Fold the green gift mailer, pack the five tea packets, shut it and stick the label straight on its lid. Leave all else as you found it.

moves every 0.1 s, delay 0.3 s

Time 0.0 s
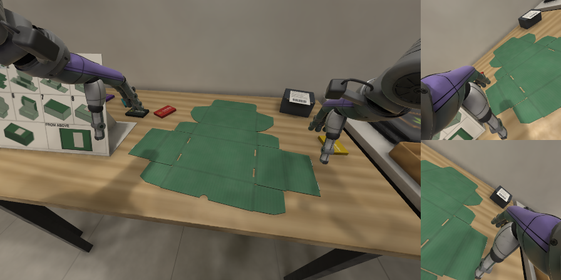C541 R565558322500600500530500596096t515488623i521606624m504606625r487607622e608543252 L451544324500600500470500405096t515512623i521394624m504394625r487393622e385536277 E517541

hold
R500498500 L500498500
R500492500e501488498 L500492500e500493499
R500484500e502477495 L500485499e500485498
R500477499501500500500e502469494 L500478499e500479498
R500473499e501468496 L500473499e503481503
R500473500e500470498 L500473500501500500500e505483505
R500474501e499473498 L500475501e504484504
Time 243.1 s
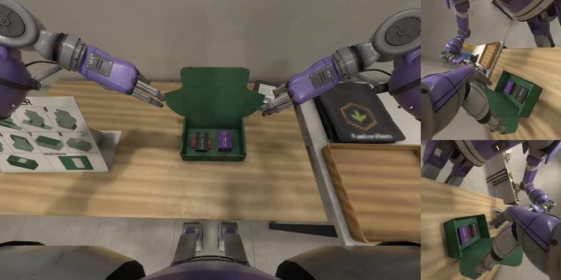C562 R549582328472588540416498445092t515493625i524600626m507600625r490540566e618550263 L457577327523590538410505544090t515506624i524400625m506401625r490460566e387555265 E500562

L501503500501502500500
hold
hold
hold
hold
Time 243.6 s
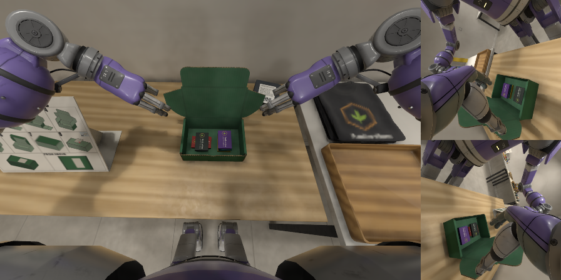C562 R549582328472588540416498445092t515493625i524600626m507600625r490540566e618550263 L459582328529588539417502556091t515507624i524400625m506400625r490460566e390559267 E500562

L499499501
hold
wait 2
R490503516499500500500 L507502513499501500500
R480506533498500500500 L514504527
R475508543 L520506536498501500500
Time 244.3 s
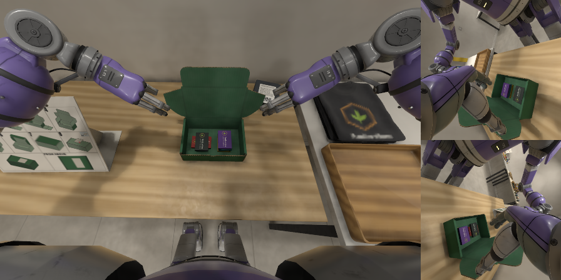C562 R549582328472588540416498446092t515493625i524600626m507600625r490540566e618550263 L459582328528588539417502556091t515507624i524400625m506400625r490460566e389558267 E500562

R477509543498500499500t500501500i500499500m500499500e469509540 L520506536
R479515534499501499500t500504501m500498500 L521505533499501501500
R483524525500504500500t500501500 L519507530499501500500t500498500i500502500m500501500
R489537515502509500500t500503500i500497500m500495500 L515517522499499500500t500495501i500503501m500503500
R496541507503512500500 L509528513501495500500t500498500i500502500m500502500e508508501
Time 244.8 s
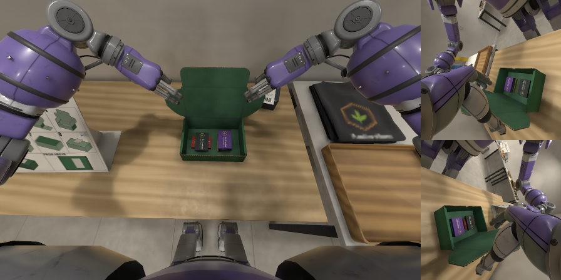C562 R539585344472589536416496445090t515494625i524599626m507600625r490540566e606556278 L466585342529589536418504557091t515507624i524400625m506400625r490460566e400562279 E500562

R499528500503508501500 L505535505502491500500t500496500i500504500m500505500e499513489
R500510498502505501500t500502500i500497500m500497500 L503535501503488499500i500503499m500505500
R500501498501508500500t500498500 L503525498503485500500t500497500i500503500
R499500497501513499500m500497500 L501510497503484500500i500501500m500501500
R499500495502515499500i500498500 L501501495503484500500t501490501i500504501m500504500r500500498
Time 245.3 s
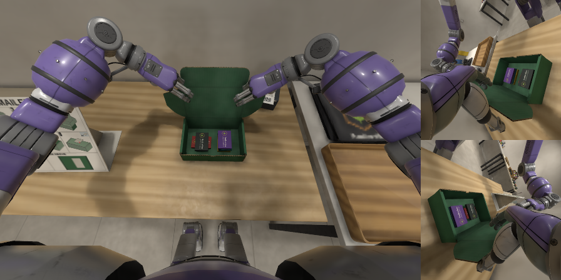C562 R535601350477588542410497457082t514497625i524595626m507594625r490540566e601563279 L472599351525588539413504549081t515501625i524405626m506405625r490460566e408567283 E500562

R499500494503516500500t501499500i500498500m500497500 L501501495503484500500t502486501i499506501m500506500r500500497
R498500495502516500500t502499500 L502501495502484500500t503480500i499509500m500509499
R498501496502517500500t502499500i500498500m500495500 L503500495502483500500t503485500r500500497
R496501495501517499500i500498499 L504500494501483501500t503487500i500505500m500505500r500500497
R495500494500519499500i500495499m499495500 L506501493500481501500t502489500i500503501m499504500
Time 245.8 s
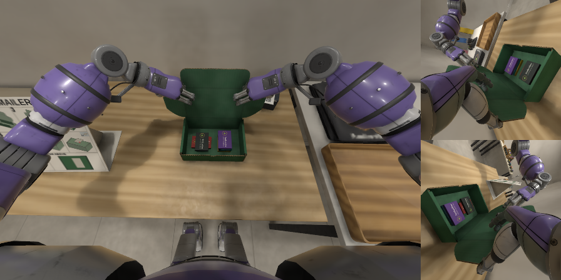C562 R535600348490586549402499482082t513494624i524592626m507590625r490540566e606563273 L472601349512586549402501522065t513492625i523412626m506412625r490460563e403570275 E500562

R494500494500519499500i500497499m499495500 L507501493500481501500t502485498i500511499m499512499r500500497
R494500494500520499500i500494500m499495500 L507500493500481501500t503483496i500511498m499512498
R494500496499518499500i500494500m499495500 L507499495499482500500t503485496i500512497m500512498r500499497
R495499498499516500500t502509502i500496500m499498500r500500499 L506499497498484500500t502490498i500507499m500508500
R495499499498515500500t502518503i500494500m499496499r500500497 L506499498498485500500t501499500i500502500m500502501r500500501
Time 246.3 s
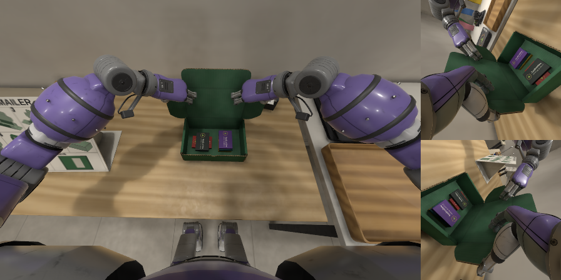C562 R534600345506586551401501510079t512492624i524587625m507585625r490540566e607564270 L474601347495586551400499493042t514479624i523422626m506422624r490460560e402572271 E500562

R494500499498515500500t503525503i499492500m499494499 L506498497498486501500t500507502i500496501m500496502r500501505
R494500498498515500500r500500497 L506499497498486501500t500512502i501493501m500492501r500500507
R494500497498514500500t502518499i499492499m500492499r500500497 L506499497498486500500i501496501m501494501r500501506
R494501498497514500500t502513498i500494499m500494499 L506500498497485500500t501506501m500495501r500500504
R494501500497513501500t502506498r500500497 L505500499497486500500t502499500i500502500m500499501
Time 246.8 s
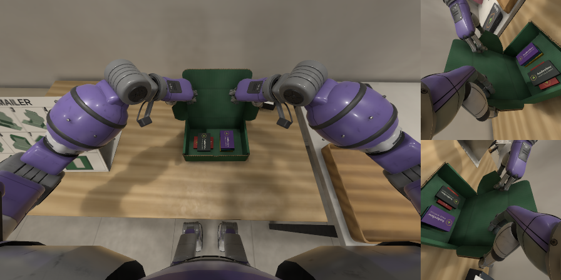C562 R532600344520587544407503537055t513507627i523577625m506578624r490540563e603569271 L476600345482587545406498467031t514475623i523428625m506429624r490460561e407577271 E500562

R495500500497514501500t501502498i501501501m500501502r500500505 L506500500496486499500t502493500m500501501
R495500500496513501500t501502499i501501501m500501502 L505500500496486499500t503486498i499504499m500504499r500499498
R494499500496513501500t501505499i501502501m500502501 L505500500496486499500t503480496i499507499m499507498r500500497
R495499500497511501500t502511498i500498499m500498499r500501500 L504500500497488499500t503479494i499508498m499508497
R498500498499501500500t503518496i499494498m500494498r500500497 L502500499499498500500t502484496r500500497
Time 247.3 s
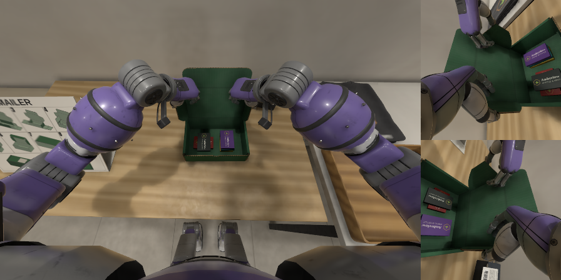C562 R530600343529590533421504561038t514519624i523572625m506573625r490540564e594576274 L478600343472590534418496443036t514479624i524427625m507428625r490460566e416582274 E500562

R501500495501490500500t503522495i499491498m500492498 L499500496502509500500i500505500m500504500r500500497
R502500494503484500500r500500497 L498499494503516501500t501493499i500504500m500504500
R502499494504483500500t501510498i500495500m500496499r500500497 L497499494503517501500t501493498i500504500m500504500r500500497
R502500495504483499500t501507498i500496500m500496499 L497500495503517500500t501490497i500506499m500506499
R503500495503483499500t501502499i500499500m500498500r500501497 L497500495503517500500t501490497i500505499m500506499r500499497
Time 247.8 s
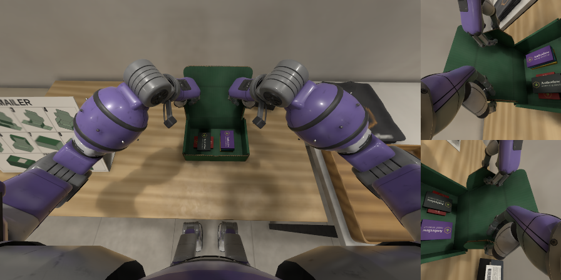C562 R529600342529590532420504560015t515535621i523565623m506566623r490540563e593576274 L479600342473590533418497442010t515461621i523435624m506436623r490459561e417583274 E500562

R503501495503483500500t501504499i500499500m500498500r500501497 L497500495503517500500i500504499
R503500496503483500500t501501500i500501500m500500501 L497500495503517500500t501491497i500503499m500506498r500499498
R503500496503483500500t501503499i500499500m500499500r500501497 L496501496503517500500i500503500m500507498r500499498
R503500496503484500500t501504498 L497500496503516500500t501491497i499504500
R502500497502490500500t501509497i500494499m500494499r500501498 L498500498502510500500i499505499m500506498r500499499
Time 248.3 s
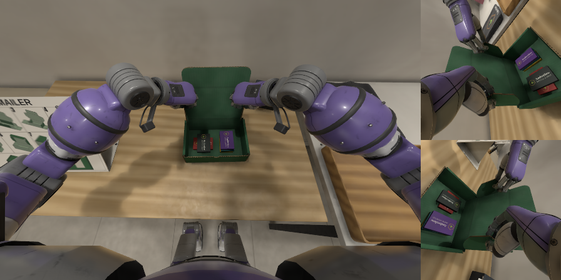C562 R530600340518587545406502534006t516541620i523561623m506562622r490541558e602571269 L478600340484588545405498470001t516457620i523442623m506440623r490459557e408578270 E500562

R501500499r500501499 L499500499501504500500t500490497m500506498
Rt501508498i499495499 Lt500495498i500502499m500503499
Rt500502500i500498500m500499500 L500500500t500494498
Rt500503500i500498500 Li500503500m499504499
Rt500504499i500497500m500498500
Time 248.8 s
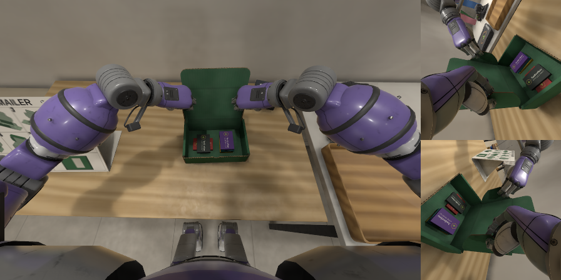C562 R530600339509586551401501516000t516544620i523558623m506558622r490543556e607566267 L477600339493586551401499488000t516457621i523443623m506443623r490457556e402574268 E500562

Rt500505499 Lt500493498
Rt500506498i499496499 Lt500492497
R500501500m500497499 L501500500m500504498
R499503497502500500500t501508497i499495499m500496499 L505501497502500500500t500491497i500503499
R499505492504499500500t501510496 L509503492504500500500
R499508485506499500500t502512495i499494498m499495498 L508506486507500500500m500504498
R500511482509500500500t502513495 L505509483509500501500t501488495i499505498m500504498
R500513480510500500500i499493497 L503511480510500501500t501486494i499507497m500504498
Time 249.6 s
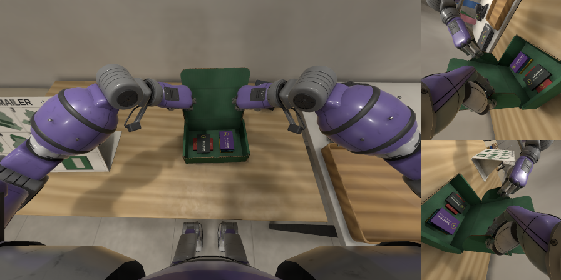C562 R530600338509585552401501516000t516543621i523557624m506557623r490543556e607566267 L478600339493585552401499488000t516457622i523443624m506443624r490457556e402574268 E500562

R501515480511500500500t502513495 L502512480511500501500t501485493
R501519479512500501500i499492497 L502515478513500500500t501485494i499508497m500504499
R501523478514500501500 L502519476515500500500
R502528478516500500500 L502524475516500501500
R502530480516500500500 L501526478516500501500
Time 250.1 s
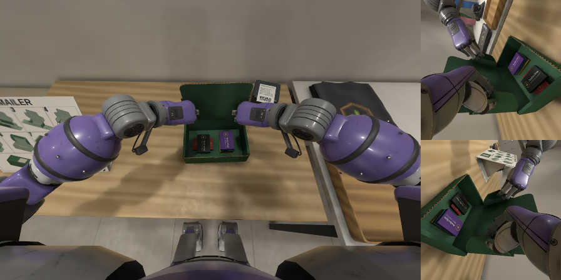C562 R530604330509576564401498516000t516544621i522558624m505556623r490543556e611568255 L480604331492576564401500488000t516457622i523443624m506445623r490457556e400578257 E500562

R502530484515500500500 L500526482515500501500
R502528488514500500500t501514494m500496499 L499525485514501501500
R502528490513500500500 L499525488513501501500
R501525492511501500500 L500522491511500501500
R501517495506501500500 L501514494
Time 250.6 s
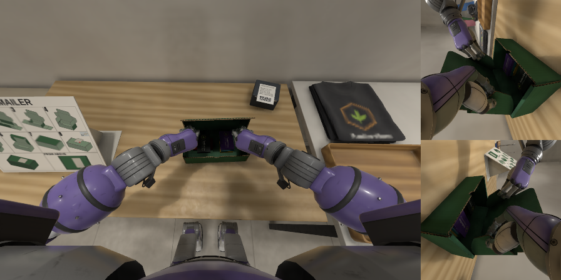C562 R531617320507555583401492514000t516544622i522557624m505556623r490543556e605578228 L480615320491554584401503488000t516457622i524443624m506445623r490457556e403585229 E500562

L500506497502500501500
L500501500501500500500t501487494i498507497m500502499
Lt500489496i498506498m500501500
R500502500500500500500 Lt500490496
Lt501488495i499507497m500503499
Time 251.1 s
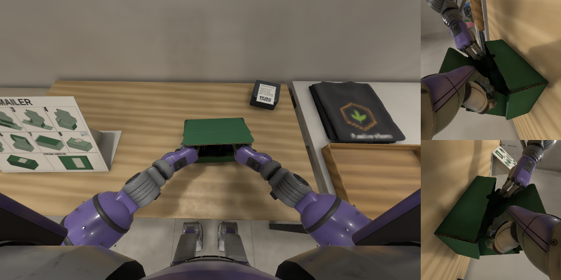C562 R531624318507543590401490513000t516544622i522557624m506556623r490543556e597583217 L480622317491543590401503489000t516457622i524443624m506445623r490457556e409587220 E500562

Lt501491496i499506498m500502499
Rt502512495i500494498m500497499 Lt501490496m500503499
Rt501505498i500498499m500499499 Li499506498
Rt500499500i500501500m500501500
Rt500499500m500501500
Rt500498500i500502500m500502500
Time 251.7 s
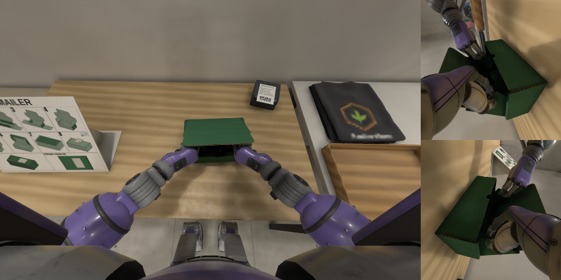C562 R531625318507543590401490513000t516543622i523557624m506556623r490543556e597584217 L480622317491543590401504489000t516457622i523443625m506444624r490457556e409587219 E500562

Rt500498500i500503500m500503500 Lt501488495
Rt500494500i500506500m500506500r500499501 Lt501486494i499508497
Rt500488501i500507501m500507501r500499505 Lt502484493i499509497m499504498
Rt501486502i501505501m500506502r500499505 Lt502483493m499505498
Rt501487502i501503501m501504502r500499505
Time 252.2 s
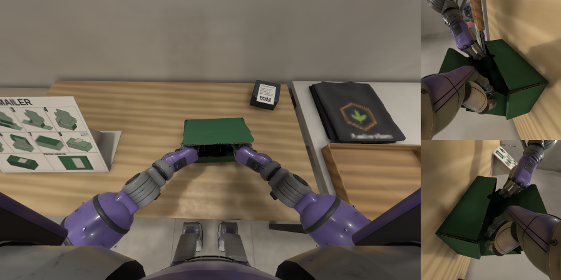C562 R532625318508543590401490513006t515539622i523560624m506559623r490543556e597584217 L480622317491542590401504489000t516457622i523443624m506445624r490457556e409587219 E500562

R500499498t501491501r500499505
R506491485t500496500r500499505
R514482471t500501500i500502500m500502500r500499504
R525478473499501501500t500503500
R534477487497503503500t500501500i500504500m500504500
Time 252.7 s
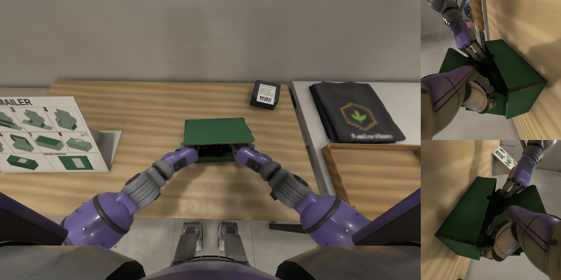C562 R532624315507544590401490513030t515521624i524567625m506567625r490541564e598582215 L480622316491543590401504489000t515457623i523444625m506444624r490457556e409587219 E500562

R539479505494506505500t499499500i500504500m500504500
R540482518491509508500t499499500i500503500m500503500
R534485523490511510500t500496500i500505500m500505500
R526484522490511510500t500498500i500502500m500502500
R515484519490511509500t500496500i500504500m500504500
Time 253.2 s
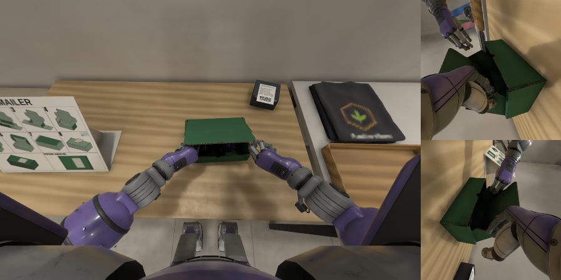C562 R549613311510552585404484521034t515522624i524571625m506571625r490540566e609567209 L480622317491543590401504489000t515457623i523444625m506444624r490457556e409587219 E500562

R507484518489511509500t500498500i500501500m500501500
R503484517489511509500t500497500i500503500m500503500
R502484517489510510500i500501500m500501500e509493525
R502484517490510510500t500497500i500503500m500503500e507494526
R502484518489511510500t500498500i500501500
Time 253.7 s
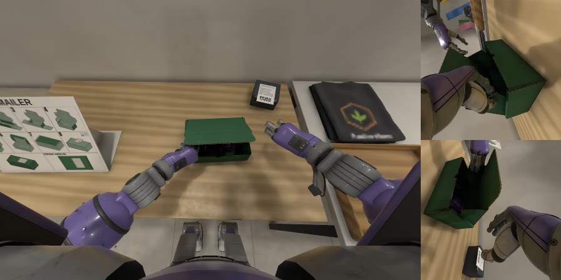C562 R557606320515568572412475541041t515519624i524575625m506575625r490540566e616562218 L480622317491543590401504489000t515457623i523444625m506444624r490457556e409587219 E500562

R502484518489511509500t500497500i500503500m500503500 Lt503485494m500504498
R501485517490510509500 Lt503483493m500505498
R500490511494506506500 Lt503485494
R500497504498502503500 Lt503483492i498509496
Lt503486494i498507497m500505498
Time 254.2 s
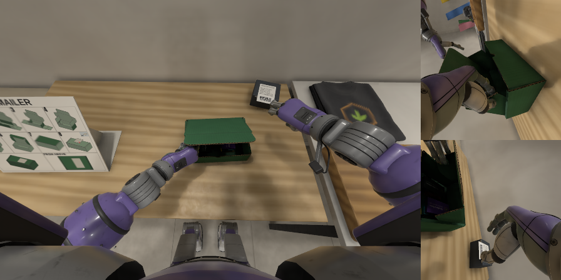C562 R558598329514584553429471564049t515515624i524579625m507579625r490540566e619559234 L480622316491543590401504489000t515457623i523444625m506444624r490457556e409587219 E500562

R501500500500500500500 Lt503484493i498508497
Lt503483492m500506497
hold
Rt500498500i500503501m500501500r500500501
Rt500490501i499511502m499507501r500498512
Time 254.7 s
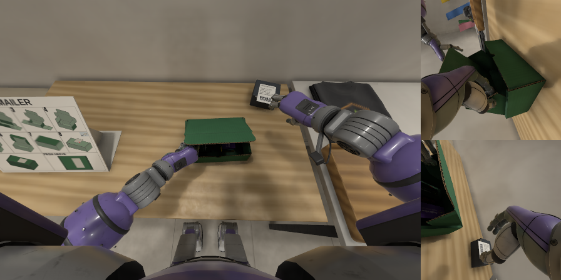C562 R558597330512585550431471566050t515514624i524579625m507579625r490540566e619559235 L480622316491543590401504489000t515457623i522444624m506444624r490457556e409587219 E500562

Rt500481500i498520500m499517501r499508536
Rt500477499i498521498m498523500r498542553
Rt500482498i498513498m498520499r498560544
Ri499508498r499556520
Rr500527502
Rr500514498
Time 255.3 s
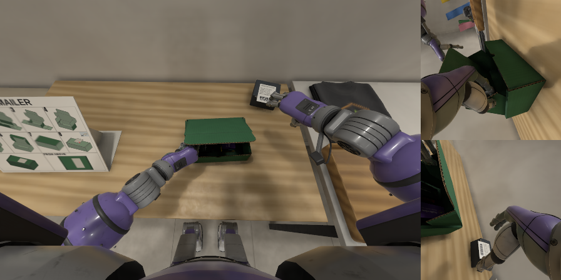C562 R558597330512585551431471566096t515491624i522603625m505602626r488573620e619559235 L480622316491543590401504489000t515457622i522444625m506444624r490457556e409587219 E500562

R498499500t500504502i500498501m500498500r500502499
R490493500496504504500t500506502i500499500m500499500
R480487501491508508500t500513503i500496501m500498500r500497499
R473484501489511510500t500505501m500497500
R471483501489511510500t500505500i500493501m500493500r500494500
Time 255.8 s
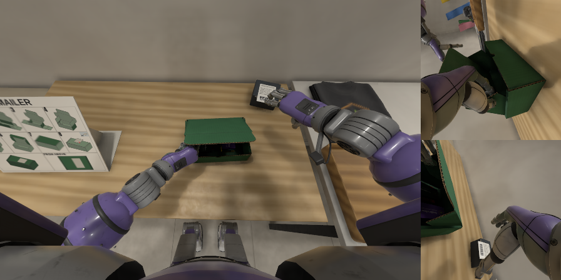C562 R557596330512586550431471567096t515489623i521605625m504605625r488603622e619559235 L480622316491543590401504489000t515457622i522444625m506444624r490457556e409587219 E500562

R472484500489510510500t500500499i500494500m500489500
R472485500488510510500t500503499i500493500m500488500r500493500
R471487498489510510500t500507500i500491500m500490500r500495500 Lt503489496i500506498m500503499
R467490497489511510500t500505500i500497500m500501500r500495500 Lt503488495i500507497m500504499
R459496494489511510500t500500499m500499500r500499500 Lt503486494i499508497m500505498
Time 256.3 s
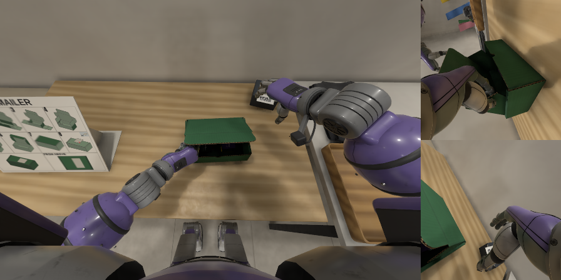C562 R543589329504595531450475583083t515498625i521596625m504596625r488596622e610572248 L480622316491543590401504489000t515457622i522444625m506444624r490457556e409587219 E500562

R453503491489510509500t500502500i500497500m500498500r500496500 Lt503483492i498509496m499506497
R450507488490509509500t500506500i500495500
R451510488491509509500t500502500i500499500m500499500r500499500
R459518486492508507500t500503500i500499500m500499500r500499500 Lt502488495i499506498m500504499
R471526485494505505500t500499500 Lt502489496
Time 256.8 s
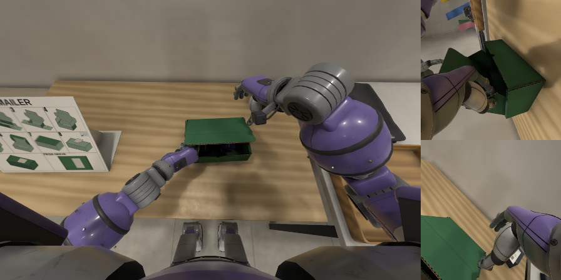C562 R520587325490599511472487595069t515505625i521589625m504589625r488590622e585587266 L480622316491543590401504489000t516457623i523444624m506444624r490457556e409587219 E500562

R486523487
R495515491499501501500t500499500 Lt503487494i499507497m500505498
R500507496 Lt503484493i499508497m500506498
Lt502488495i500506498m500503499
hold
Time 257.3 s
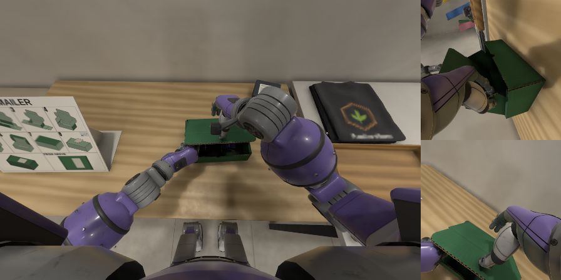C562 R507597318482598503481493598067t515506625i521588625m504588625r488589622e574593262 L480622316491543590401504489000t516457623i523444624m506444625r490457556e409587219 E500562

Rt500499500 Li499506498
Lt501491496i499505498
Rt500498500 Lt500496499i499502500m500501500
Lt500501500i500499500m500499500
Lt500501500
Lt500501500i500498500m500498500
Lt500501500i500497500m500497500
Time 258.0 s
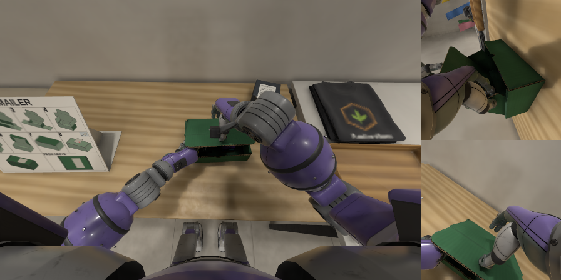C562 R507597318482598503481494598067t515506625i521588625m504588625r488589622e575594262 L480622316491543590401504489000t516458623i523444625m506443625r490457556e409587219 E500562

Lt500505500i500494500m500494500r500500501
Lt499512500i500491500m500492500r500501505
Lt499514500m500493500r500502507
Lt499509501r500503507
Rt501498499 Lr500501505
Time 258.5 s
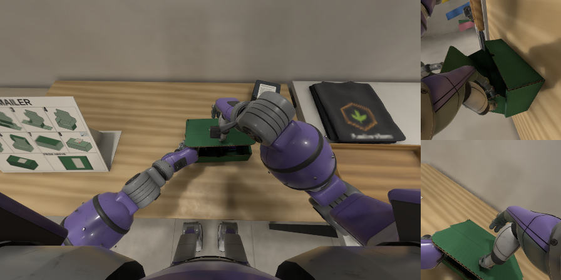C562 R507597318482598503481494598067t515506625i521588625m504588625r488589622e575594262 L480622316491543590401504489007t516462624i523440625m506440625r490457556e409587219 E500562

Lr500500504
L499499498
L493491483
L484482468t500502500i500497501m500497500
L470479470497500500500
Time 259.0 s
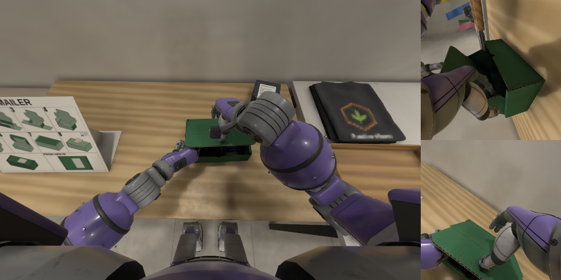C562 R507597318482598503481494598068t515505624i521588625m504588625r488589622e575594261 L480622316491543590401504489026t515474624i523433625m506433625r490460565e409587219 E500562

Rt500499501 L459482487493500500500
L457488508489500499500t500506500i500495500m500495500
Rt499499501 L462492522485500498500t500502500i500499500m500499500
L476494528482499498500t500506500i500495500m500495500
Rt499500500 L488494527480499499500t500501500i500499500m500499500
